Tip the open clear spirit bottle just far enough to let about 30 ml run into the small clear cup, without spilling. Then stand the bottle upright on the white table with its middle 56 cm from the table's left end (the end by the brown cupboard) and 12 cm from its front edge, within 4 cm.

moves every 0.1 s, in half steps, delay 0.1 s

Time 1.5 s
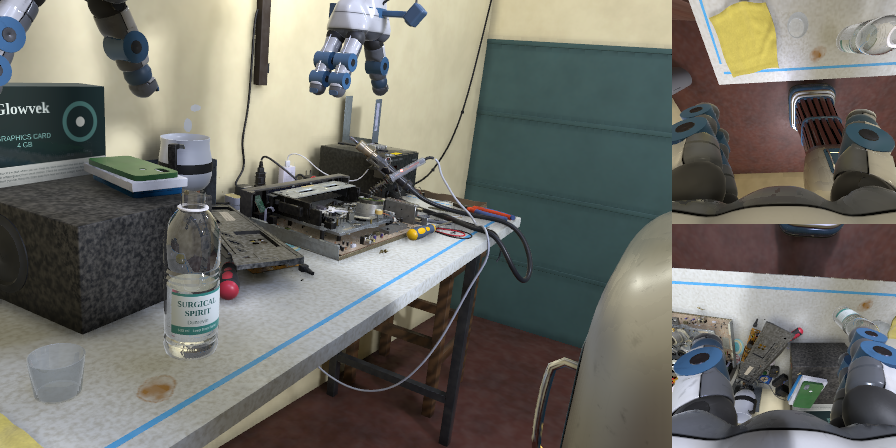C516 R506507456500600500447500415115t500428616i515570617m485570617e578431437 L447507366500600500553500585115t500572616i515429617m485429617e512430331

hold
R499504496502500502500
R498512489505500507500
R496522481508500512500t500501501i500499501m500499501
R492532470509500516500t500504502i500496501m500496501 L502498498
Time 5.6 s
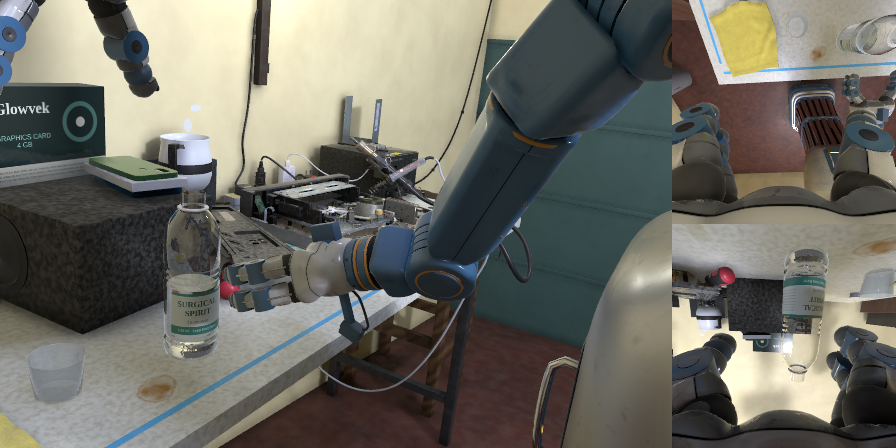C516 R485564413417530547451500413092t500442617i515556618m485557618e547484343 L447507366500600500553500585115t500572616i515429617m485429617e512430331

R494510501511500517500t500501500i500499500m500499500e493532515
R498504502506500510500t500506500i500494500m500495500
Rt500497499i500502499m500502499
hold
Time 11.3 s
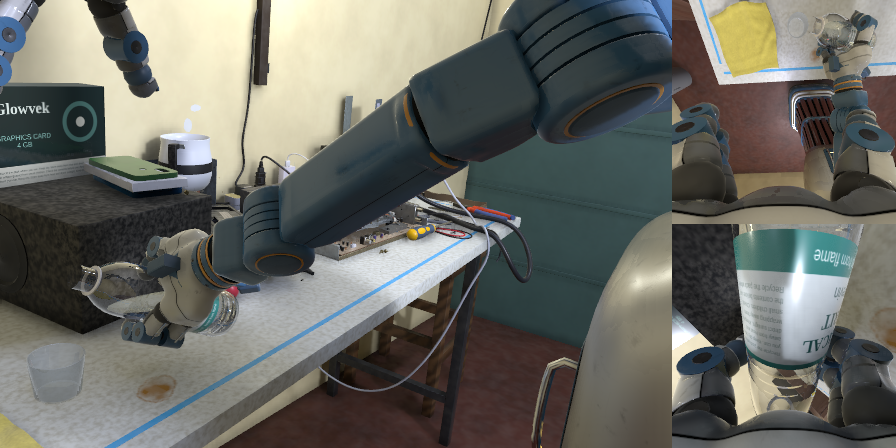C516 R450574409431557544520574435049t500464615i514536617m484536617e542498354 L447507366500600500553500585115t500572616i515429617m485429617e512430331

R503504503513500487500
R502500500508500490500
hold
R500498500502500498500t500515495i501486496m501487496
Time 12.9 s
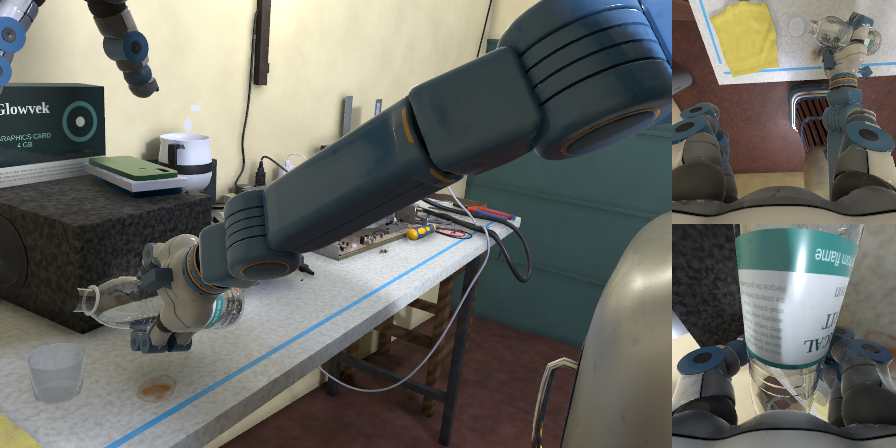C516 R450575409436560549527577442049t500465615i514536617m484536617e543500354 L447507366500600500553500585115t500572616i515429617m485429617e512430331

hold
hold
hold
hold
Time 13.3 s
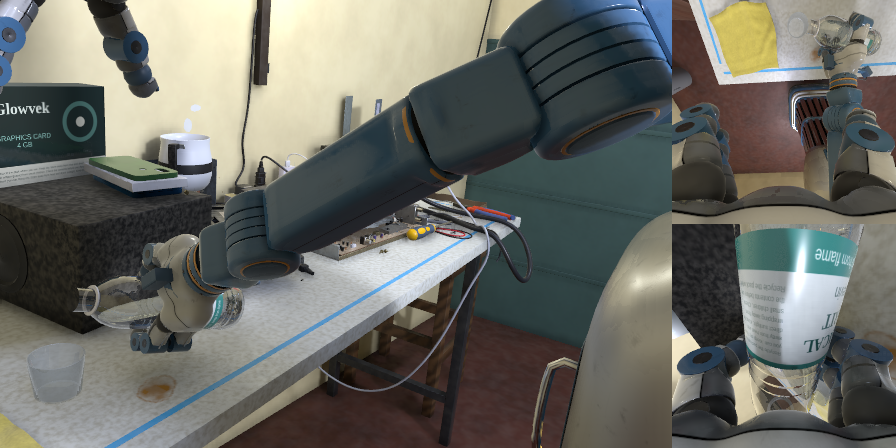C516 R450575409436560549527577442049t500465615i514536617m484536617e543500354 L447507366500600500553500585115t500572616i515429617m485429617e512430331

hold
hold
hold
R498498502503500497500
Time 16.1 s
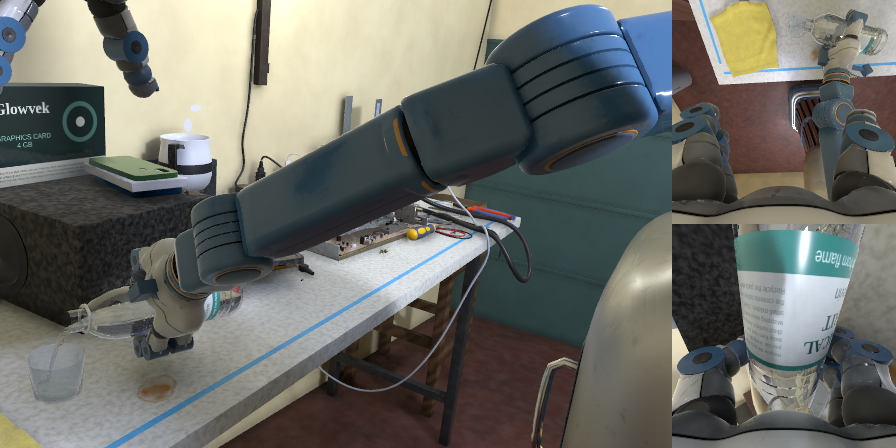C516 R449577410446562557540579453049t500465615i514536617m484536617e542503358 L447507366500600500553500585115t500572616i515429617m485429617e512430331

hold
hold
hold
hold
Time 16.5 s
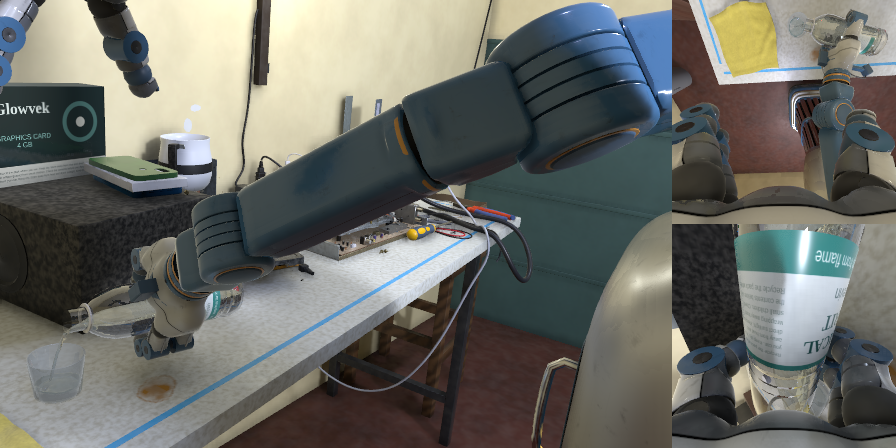C516 R449576410446562557540579453049t500465615i514536617m484536617e542503357 L447507366500600500553500585115t500572616i515429617m485429617e512430331

hold
hold
hold
hold
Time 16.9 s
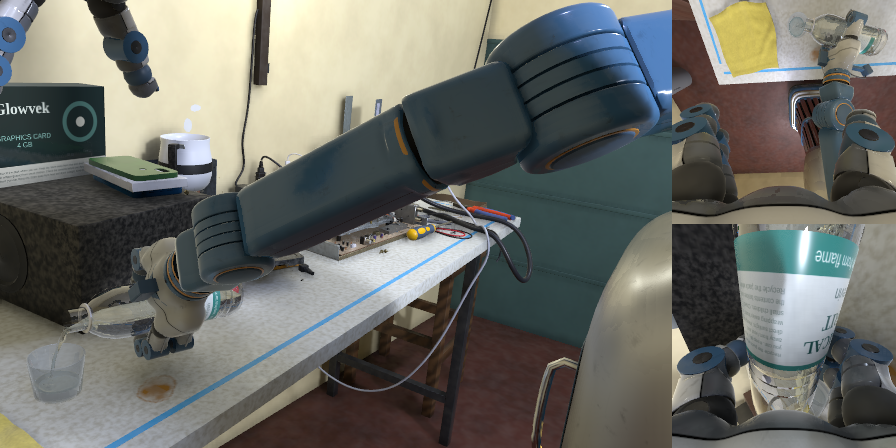C516 R449576410446562557540579453049t500465615i514536617m484536617e542503357 L447507366500600500553500585115t500572616i515429617m485429617e512430331

hold
R502496500497500503500
R502494500492500510500
R500492498484500517500
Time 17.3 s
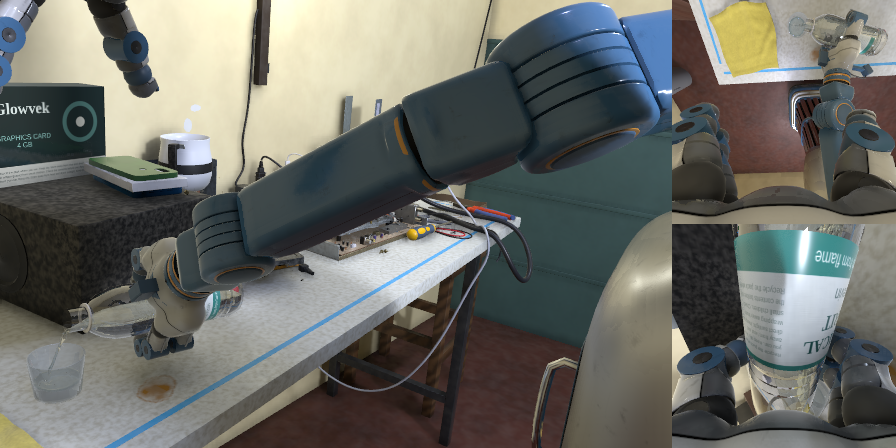C516 R450576410446562557539579452049t500465615i514536617m484536617e542503357 L447507366500600500553500585115t500572616i515429617m485429617e512430331

R500490498479500522500
R500486502478500526500
R503482505477500528500
R511476515475500527500
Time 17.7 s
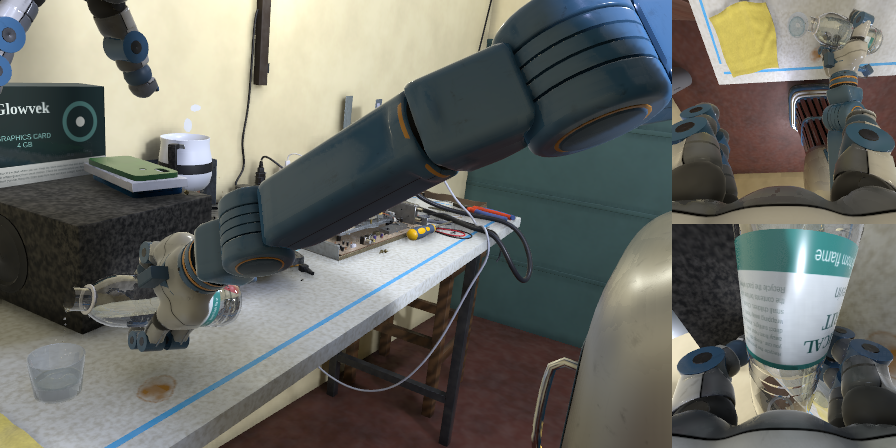C516 R449575410436560548526576441049t500465615i514536617m484536617e542499355 L447507366500600500553500585115t500572616i515429617m485429617e512430331

R519468523475500527500
R527468535476500525500e486444526
R533472544478500526500e483448539
R540476552478500526500
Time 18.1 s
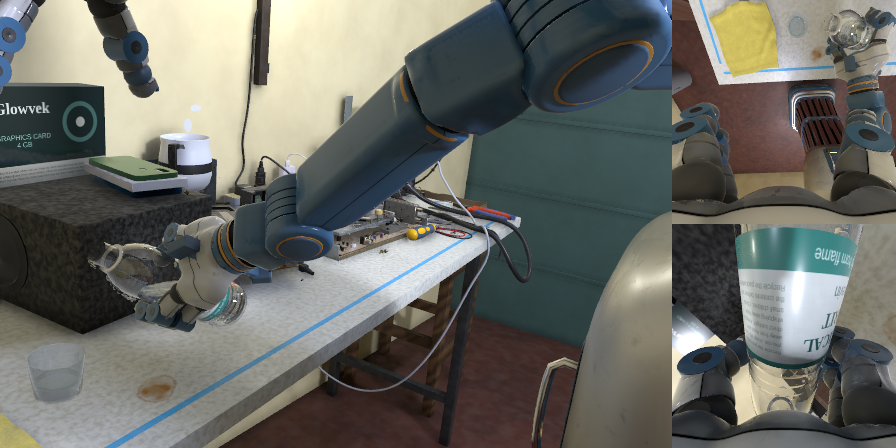C516 R454568416423552536509566425049t500465615i514536617m484536617e539487360 L447508366500600500553500585115t500572616i515429617m485429617e512430331

R543478555475500527500
R542484550475500527500
R536484543478500526500
R527486533478500526500
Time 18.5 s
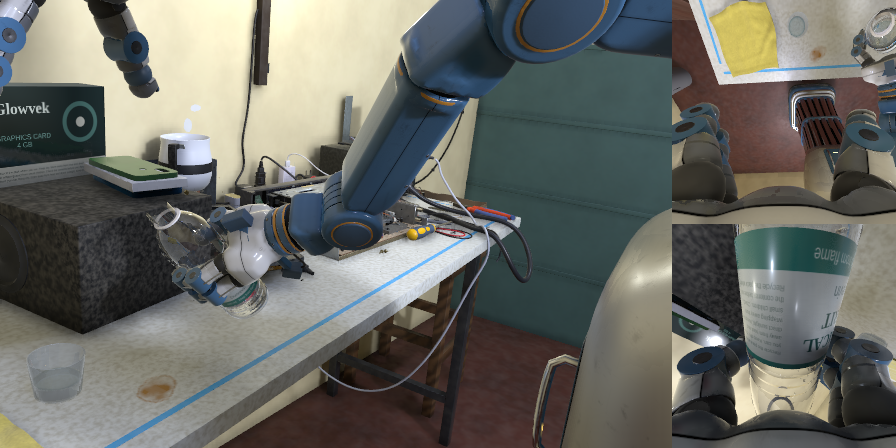C516 R462564427414542529498554416049t500465615i515536617m484536617e537482369 L447508366500600500553500585115t500572616i515429617m485429617e512429331

R523486528475500527500
R519490525475498527500
R518496522477498528500
R516498522478500526500
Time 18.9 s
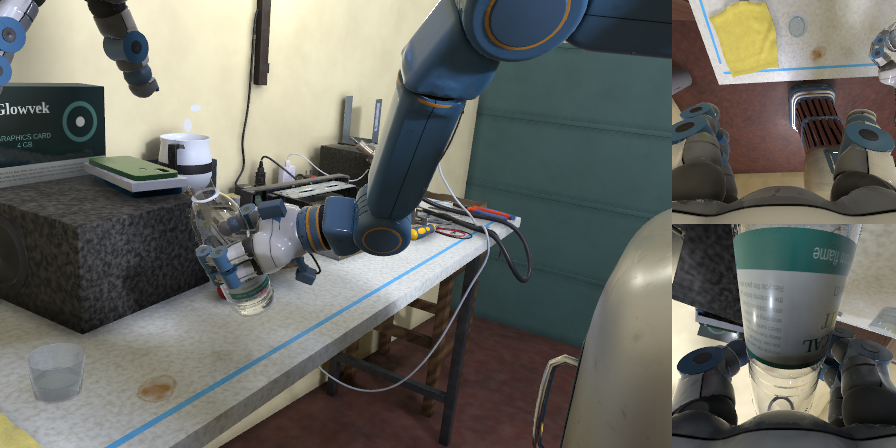C516 R468562434406526522488534407049t500465615i515536617m485536617e534484383 L447507366500600500553500585115t500572616i515429617m485429617e512429331

R514500520476500525500
R513502515475500527500
R513506513477500528500
R510510512480500524500
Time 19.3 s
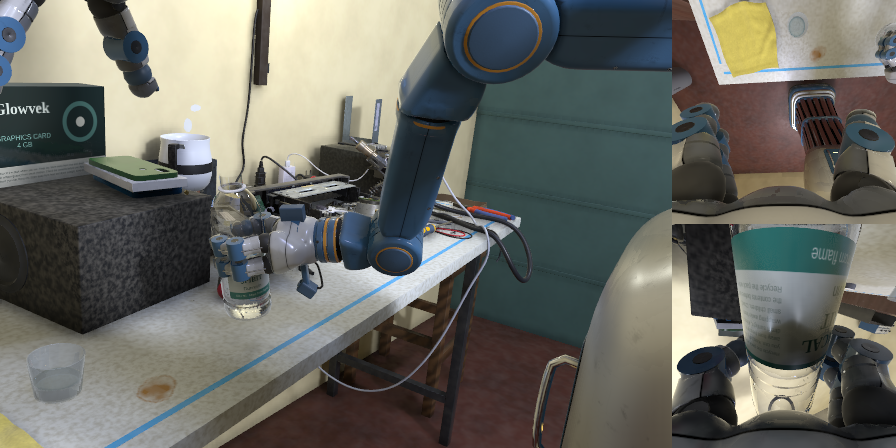C516 R470563437403513519483515403048t500465615i515536617m485536617e534489390 L447507366500600500553500585115t500572616i515429617m485429617e512429331

R508516510483500521500
R505514505489500512500
R504508501
R500500498
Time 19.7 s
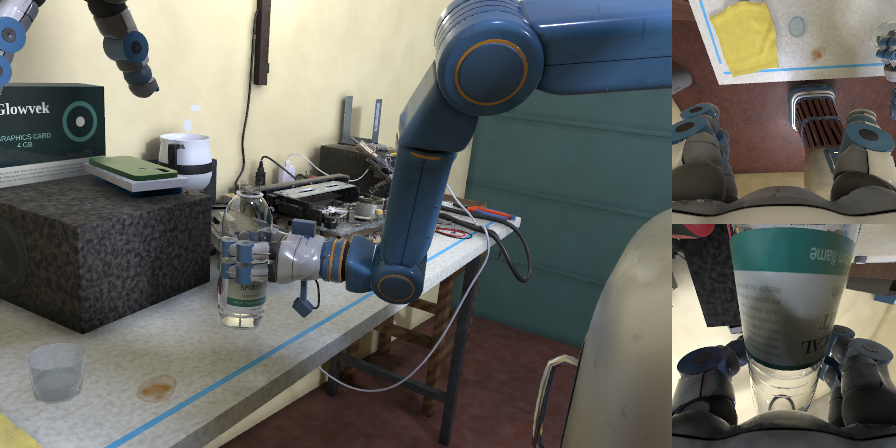C516 R472566440402500518482501402048t500465615i515536617m485536617e535496397 L447507366500600500553500585115t500572616i515429617m485429617e512429331

R500500498500500500500
hold
hold
hold
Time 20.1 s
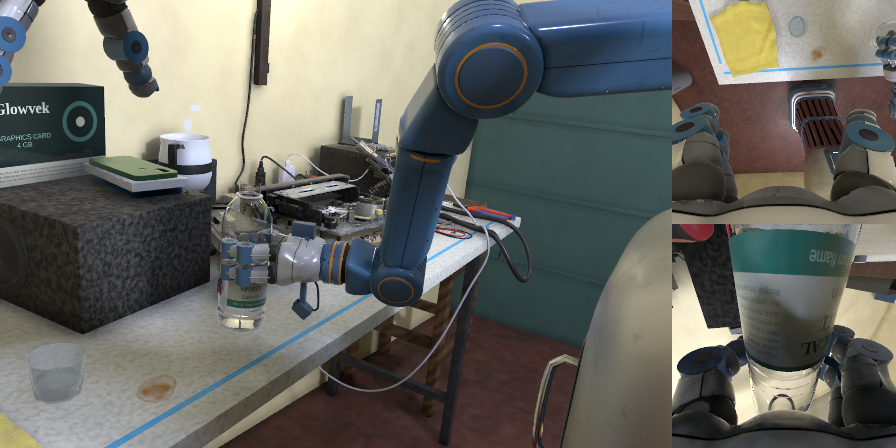C516 R472566440402500518482500402048t500465615i515535617m485536617e535497397 L447507366500600500553500585115t500572616i515429617m485429617e512429331

hold
Rt500507498i500493499m500493499
Rt500501500i500499500m500499500
Rt500499500i500501500m500501500
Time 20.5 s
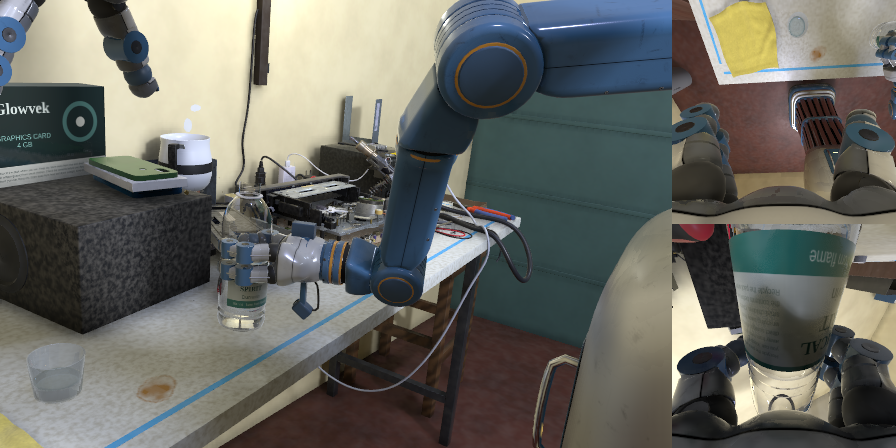C516 R472566440402500518482500402049t500465615i515536617m485536617e535497397 L447507366500600500553500585115t500572616i515429617m485429617e512429331

Rt500499500i500501500m500501500
Rt500499500i500502500m500501500
Rt500498500i500502500m500502500
Rt500491500i500508500m500508500
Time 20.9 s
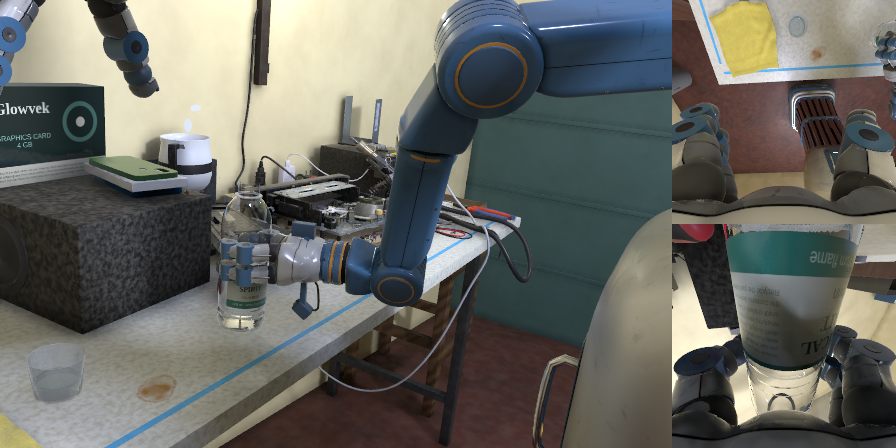C516 R472566439402500518482500402055t500461615i515538618m485539617e535497397 L447507366500600500553500585115t500572616i515429617m485429617e512429331

Rt500488500i500511499m500511499
Ri500509500m500509500
Rt500495500i500504500m500504500
Rt500499500
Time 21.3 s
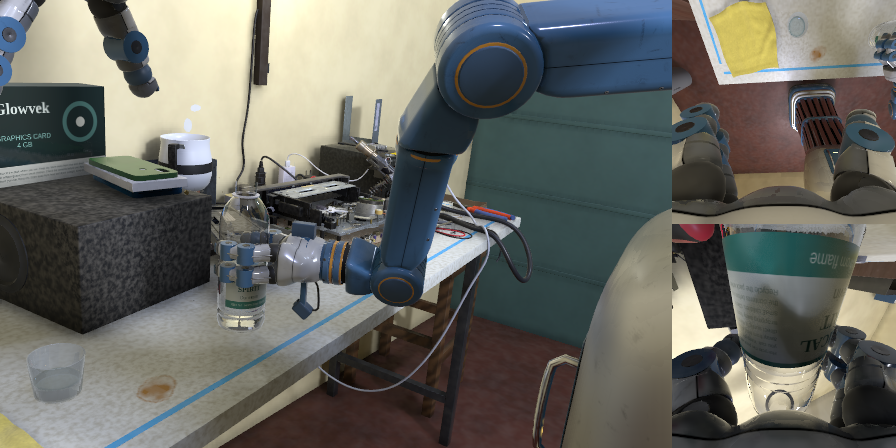C516 R472566439402500518482500402075t500451616i515547617m485548617e535497397 L447507366500600500553500585115t500572616i515429617m485429617e512429331

Rm500499500
R507500497t500495500i500506500m500505500
R519498496t500489500i500511500m500511500
R538496494t500488500i500512500m500512500
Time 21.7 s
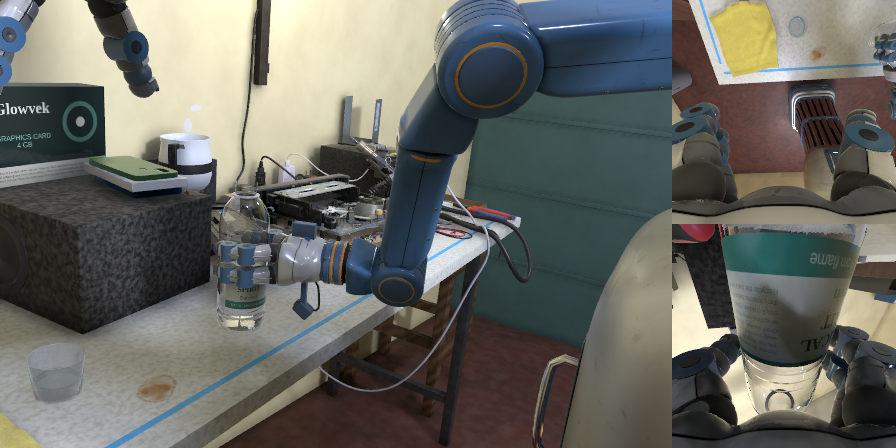C516 R472566439402500518482500402077t500450616i515549618m485549617e535497397 L447507366500600500553500585115t500572616i515429617m485429617e512429331

R556494490
R567488486498500498500t500496500
R571484487497500493500
R569478487497500485500
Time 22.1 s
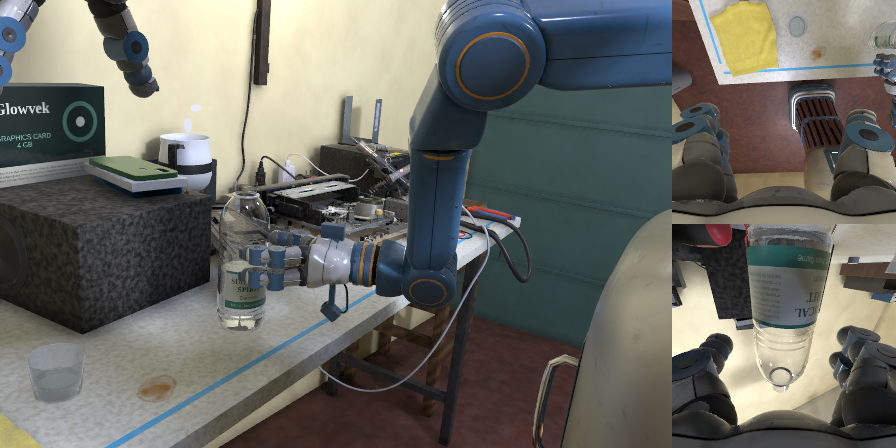C516 R484565437402502518482500402099t500439616i515560618m485560618e535494395 L447507366500600500553500585115t500572616i515429617m485429617e512430331

R566470488497498479500
R556468490497498479500
R536474494498500483500
R519484496498500489500
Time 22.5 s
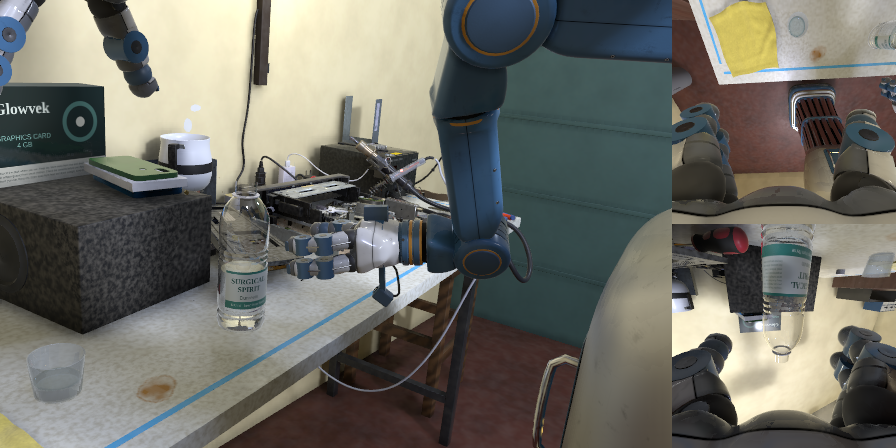C516 R499559435403517518482500402100t500438616i515560618m485560617e534481391 L447507366500600500553500585115t500572616i515429617m485429617e512429331

hold
R502498500
hold
hold
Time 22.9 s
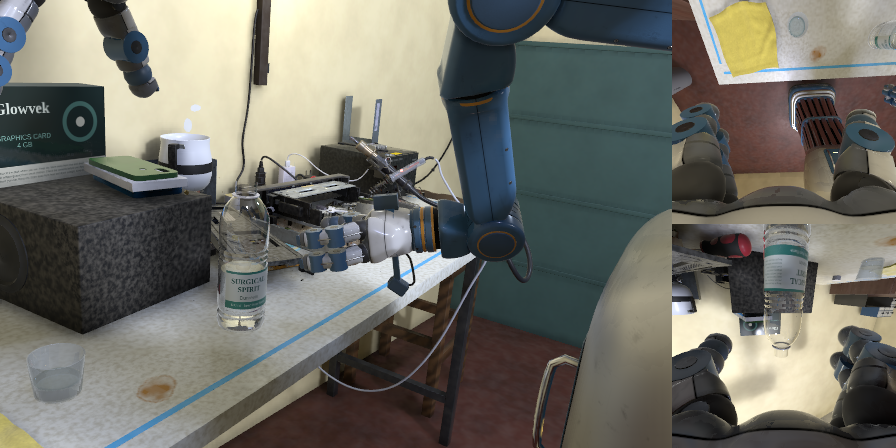C516 R500557434404520517482500402100t500438616i515560618m485560617e535479390 L447507366500600500553500585115t500572616i515429617m485429617e512429331

hold
hold
hold
hold
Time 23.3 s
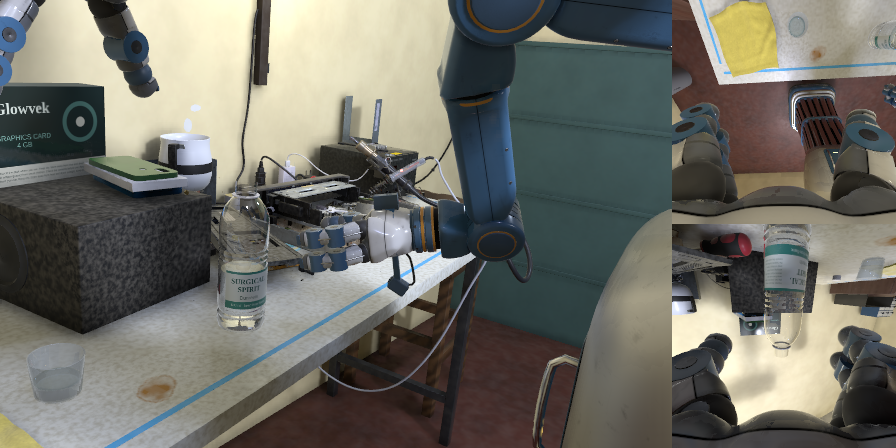C516 R500557434404520517482500402100t500438616i515560618m485560617e535480390 L447507366500600500553500585115t500572616i515429617m485429617e512429331

hold
hold
hold
hold
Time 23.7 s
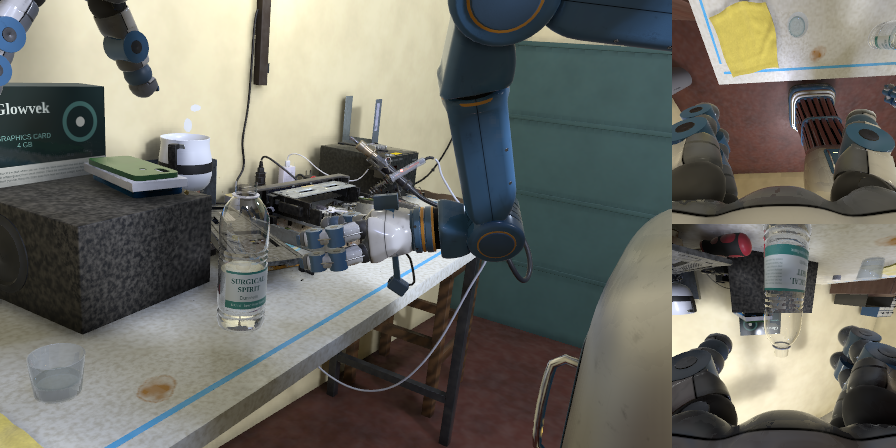C516 R500557434404520517482500402100t500438616i515560618m485560617e535480390 L447507366500600500553500585115t500572616i515429617m485429617e512429331

hold
hold
hold
hold
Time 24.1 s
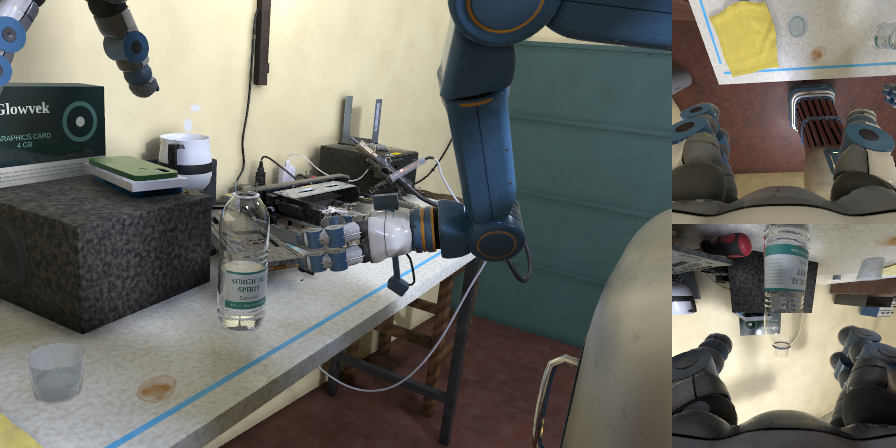C516 R500557434404520517482500402100t500438616i515560618m485560617e535480390 L447507366500600500553500585115t500572616i515429617m485429617e512429331

done
